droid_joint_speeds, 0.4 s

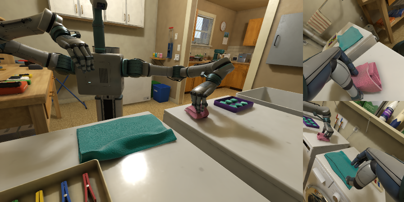R joints 126 52 91 127 88 59 -161, 389 41 203, 7 28 -96, 61 75 27, 36, tips 15 22 122, 21 73 123, 4 73 123, -13 74 120, -28 75 108. L joints 111 105 84 91 -18 -112 -35, 379 495 42, 4 -7 -100, -46 88 -8, 34, tips 4 13 120, 19 -32 111, 5 -40 116, -13 -47 119, -28 -50 106. Torso joints 665. Camera 936 249 284, -93 8 -35, 6 100 5

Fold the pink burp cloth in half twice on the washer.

[0.00, 0.00, 0.00, 0.00, 0.00, 0.00, 0.00, 0.61, 0.000, 0.000, 0.000, 0.000, 0.000, 0.000, 0.000, 0.000, 0.000, 0.000, 0.000, 0.000, 0.000, 0.000, 0.000, 0.01, -0.01, 0.20, -0.01, -0.04, -0.18, 0.33, 0.63, 0.000, 0.000, 0.000, 0.000, 0.000, 0.000, 0.000, 0.000, 0.000, 0.000, 0.000, 0.000, 0.000, 0.000, 0.000, 0.000]
